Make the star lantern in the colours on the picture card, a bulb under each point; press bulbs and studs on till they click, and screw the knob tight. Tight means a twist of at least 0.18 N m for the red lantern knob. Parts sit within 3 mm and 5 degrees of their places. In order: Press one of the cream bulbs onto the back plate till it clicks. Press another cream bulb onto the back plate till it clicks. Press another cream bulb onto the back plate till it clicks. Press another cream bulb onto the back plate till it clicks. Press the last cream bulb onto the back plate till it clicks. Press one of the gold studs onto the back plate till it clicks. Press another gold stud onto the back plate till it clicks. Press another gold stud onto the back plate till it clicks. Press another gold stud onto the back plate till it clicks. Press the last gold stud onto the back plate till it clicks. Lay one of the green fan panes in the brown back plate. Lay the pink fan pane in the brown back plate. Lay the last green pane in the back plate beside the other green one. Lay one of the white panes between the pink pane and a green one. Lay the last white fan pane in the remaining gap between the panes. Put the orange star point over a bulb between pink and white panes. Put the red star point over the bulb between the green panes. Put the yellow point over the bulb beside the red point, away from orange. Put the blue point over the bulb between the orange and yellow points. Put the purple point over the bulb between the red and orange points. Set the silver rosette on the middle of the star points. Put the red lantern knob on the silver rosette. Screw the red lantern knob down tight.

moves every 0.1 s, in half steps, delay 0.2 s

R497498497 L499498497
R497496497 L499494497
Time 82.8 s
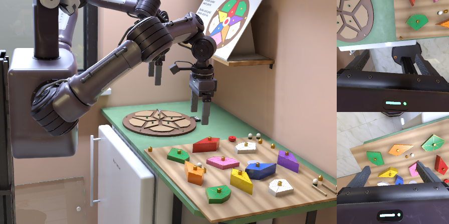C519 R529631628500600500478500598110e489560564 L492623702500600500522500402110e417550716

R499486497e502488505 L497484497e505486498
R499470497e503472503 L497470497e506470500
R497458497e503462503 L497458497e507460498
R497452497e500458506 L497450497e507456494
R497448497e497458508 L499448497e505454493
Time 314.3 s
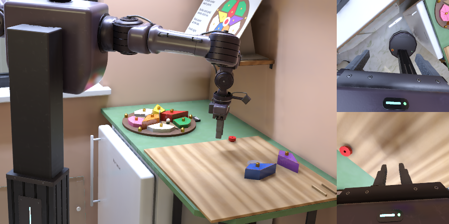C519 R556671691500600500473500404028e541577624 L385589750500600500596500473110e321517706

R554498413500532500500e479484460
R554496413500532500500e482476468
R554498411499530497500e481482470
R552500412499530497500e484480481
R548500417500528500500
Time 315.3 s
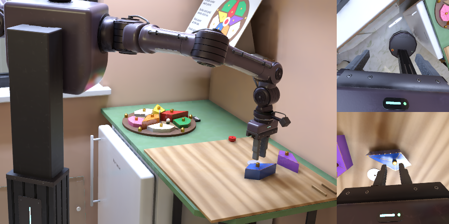C519 R583671646499600500427500431028e531572605 L385589750500600500596500473110e321517707

hold
hold
hold
hold
R497498501
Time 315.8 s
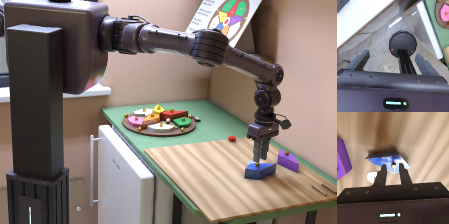C519 R583672645499600500427500432028e530572605 L385589750500600500596500473110e321517707

hold
R496498500
hold
hold
hold
R496506499
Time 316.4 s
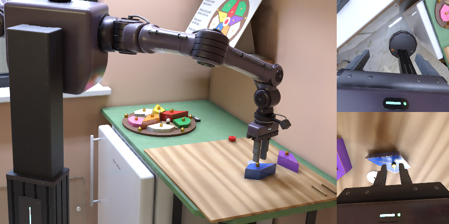C519 R583672646499600500427500432028e531572605 L385589750500600500596500473110e321517707

R494512498
R494514498
R494512498
R496510499
R498508499501500498472
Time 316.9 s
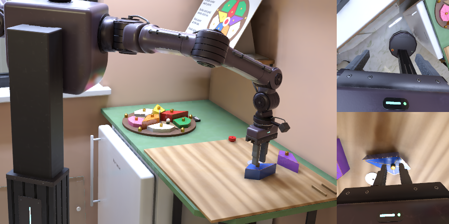C519 R583675646499600500427499432028e531572605 L385589750500600500596500473110e321517707

R498506499
R496502499
hold
R496498499
hold
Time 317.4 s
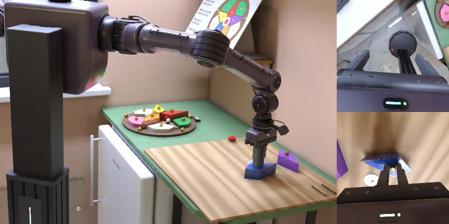C519 R582677646500600500427500432012e531572606 L385589750500600500596500473110e321517707

hold
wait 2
R498486499500498500500
R497476501500494500500
R496480499500484500500
R496490499500472500500
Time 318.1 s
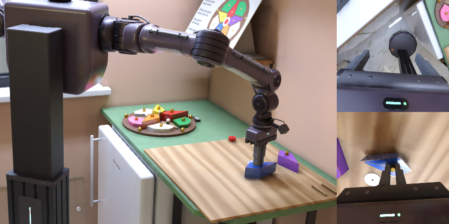C519 R582676646500600500427500431011e531572605 L385589750500600500596500473110e321517707

R497494497500460500500e501500503
R498496499500448500500
R498498499500436500500
R497498497500430500500
R497498497501426498500
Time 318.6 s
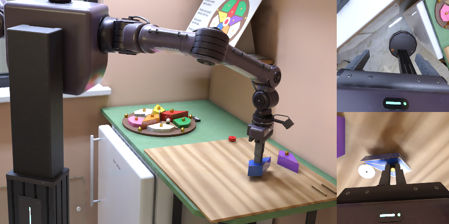C519 R582674646499600500458500409011e531570605 L385589750500600500596500473110e321517706

R499498497501426498500e504494506
R498498499500426500500
R498498499500426500500
R497498497500424500500
R498498499500424500500e502492505
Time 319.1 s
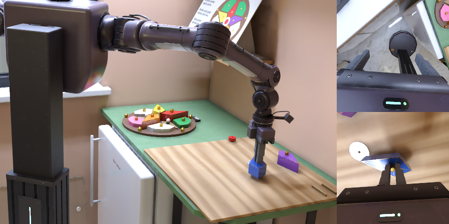C519 R582674646500600500528500404011e531567607 L385589750500600500596500473110e321516707

R497498501500426500500
R498496499500426500500
R498496499500426500500
R496498499502426501500
R498498499502432501500e502496505
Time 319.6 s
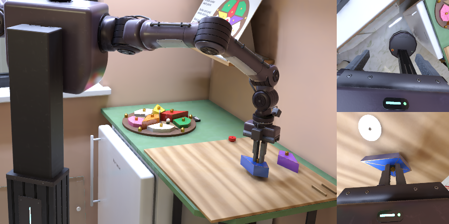C519 R582674646500600499585500447011e532563609 L385589750500600500596500473110e321516707

R499496497501442498500
R496486499501456498500
R494476498500468500500
R493466502500482500500
R491458507500492500500
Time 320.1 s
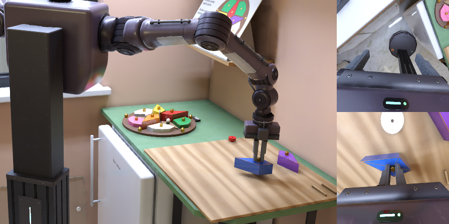C519 R582672646500600500600500499011e532560609 L385589750500600500596500473110e321517707

R476460530
R459468553
R446478572e507514505
R438486581
R435490585
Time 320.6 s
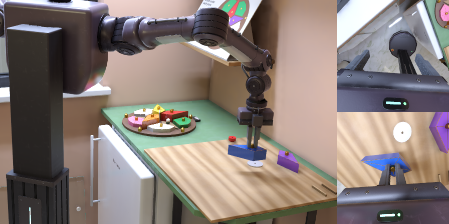C519 R576663655500600500600500505011e530557607 L385589750500600500596500473110e321517707

R435492583
R433496582
R431500581
R434500580
R433500582
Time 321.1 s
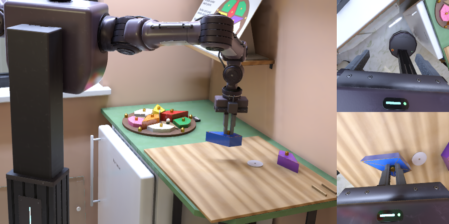C519 R558661678500600500600500505011e535562613 L385589750500600500596500473110e321516707

R433498582
R435494585
R434496586
R434500586
R436500581e515538593
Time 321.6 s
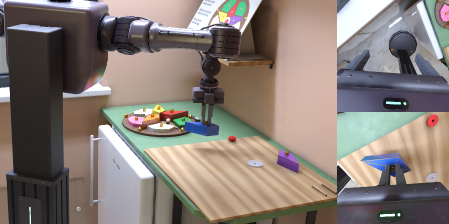C519 R540661702500600500600500505011e543571629 L385589750500600500596500473110e321516707

R439500573e508518595
R440500576e501506594
R438504581e494498602
R433504584e485484614
R430502585e477476615
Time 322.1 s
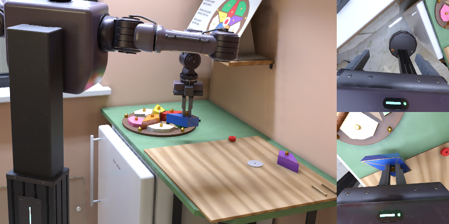C519 R523662725500600500600500505011e546579654 L385589750500600500596500473110e321517706

R431498583e469472608
R430496581e457464604 Le503498503
R430494579e448456600
R432492579e436458598
R435494583e431472589
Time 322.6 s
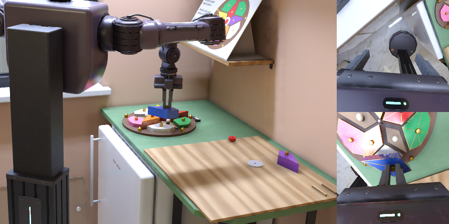C519 R504662748500600499600500505011e538572685 L384589750500600500596500473110e321517706

R437500583e424494585
R442508577
R448516566
R467522543
R486524516
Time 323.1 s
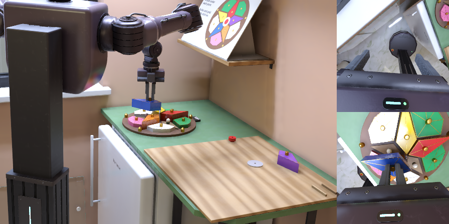C519 R486663771500600499600500505011e519567708 L384589750500600500596500473110e321517706

R498518499
hold
hold
hold
hold
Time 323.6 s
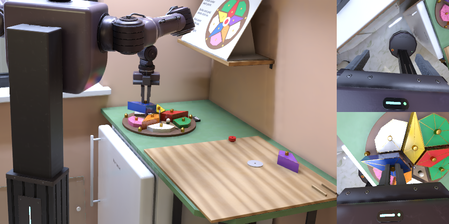C519 R483668775500600500600500505011e513570713 L384589750500600500596500473110e321517706

hold
hold
R504498495
hold
hold
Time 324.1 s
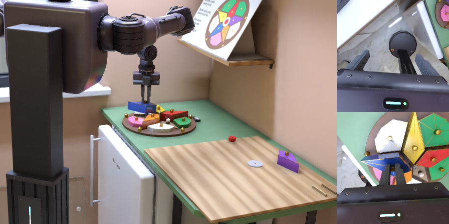C519 R483668776500600500600500505011e513570713 L384589750500600500596500473110e321517706

hold
R504508495
R507516492
R509520493499498502500
R507522494
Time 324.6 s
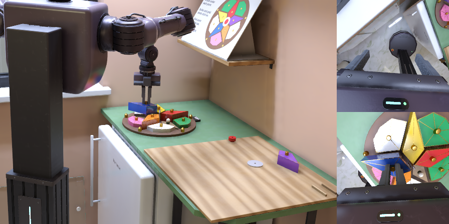C519 R484669775500600500600500505011e513571713 L384589750500600500596500473110e321517706

R504520495500500500500
R501516496
R501512496
R501508496
R501506498
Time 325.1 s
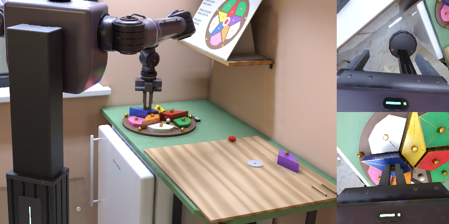C519 R485675774500600499600500506011e513574713 L384589750500600500596500473110e321517706

R501508498
R501506498
R500504496
hold
hold
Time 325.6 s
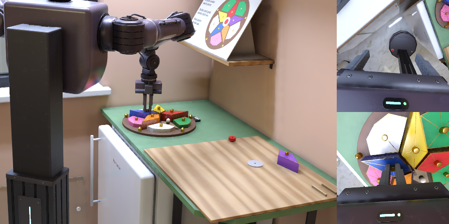C519 R486677774500600499600500506011e513575713 L384589750500600500596500473110e321517706

hold
R501502498500500500515
R501502498500500500513
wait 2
R500500496
hold
R502488494
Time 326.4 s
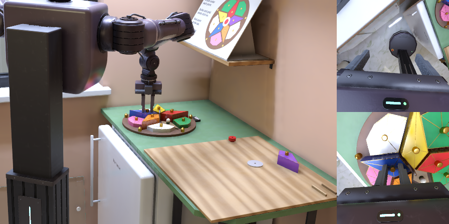C519 R486677774500600499600500506024e513575713 L384589750500600500596500473110e321517706

R508472490
R524466475500502500500
R546470451502504501500
R564478432502506501500
R575488423502508501500
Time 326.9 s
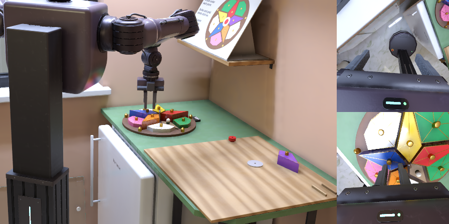C519 R489672770500600500600500505024e517573711 L384589750500600500596500473110e321517706

R576498422502508501504e563490423
R570502419502506501500e552492423
R568502421501506498500
R572500422501508498500
R575498425502508501500
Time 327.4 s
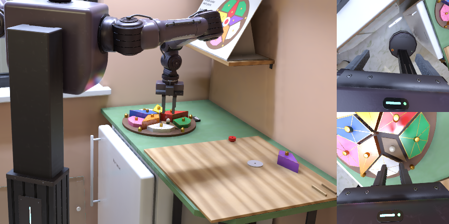C519 R509670749500600502600500498028e536569689 L385589750500600500596500473110e321517706

R572500426502508501500
R569500428503508499500
R569500428503506499500
R572500426502506501500
R575498425500508500500
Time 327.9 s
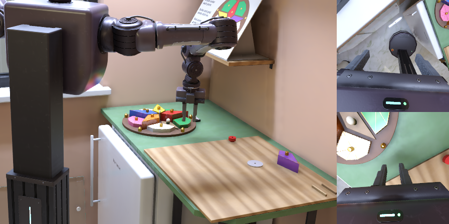C519 R530670729500600505600500491028e545571663 L385589750500600500596500473110e321517706

R575496425501508498500
R573498425503506499500
R575498425503506499500
R578494427503508499500
R580494427503508499500
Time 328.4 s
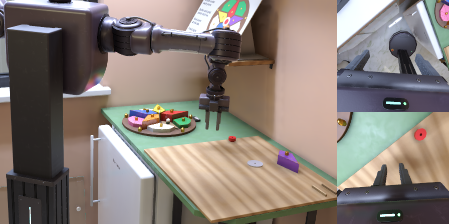C519 R551670708501600507599500485028e545576637 L385589750500600500596500473110e321517706

R581496432501508498500
R583500437501508498500
R589500443503508499500
R592498447503508499500e499504502
R593496451503506499500e507504515
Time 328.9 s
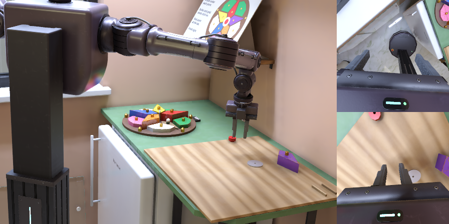C519 R575670690502600509597500477028e541578623 L385589750500600500596500473110e321517706

R593498456501506498500
R594502460501508498500
R590502465503508497500
R582500469501506496500
R560502475501504498500
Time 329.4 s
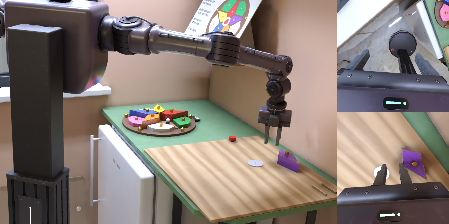C519 R602671678502599511596501470028e543577628 L385589750500600500596500473110e321517707

R531508486
R511508493
R501502496
hold
hold
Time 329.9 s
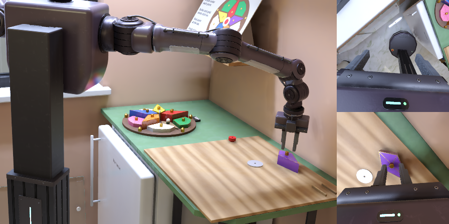C519 R614673674503599511595501468028e545576640 L385589750500600500596500473110e321517706

hold
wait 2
R494498500
hold
R494496498500502500500
hold
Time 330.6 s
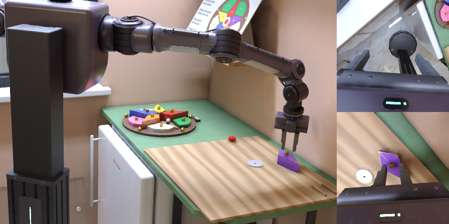C519 R614673674504599511595500468028e545576640 L385589750500600500596500473110e321517706

hold
R496504500
R495512502
R496512500
R496510499
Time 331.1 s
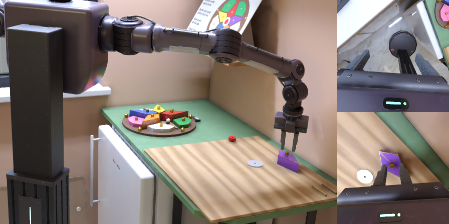C519 R613673674504599511594500467028e545576640 L385589750500600500596500473110e321517706

R497508497
R497506497501500498472
R499502497
R497500497500500500500
hold
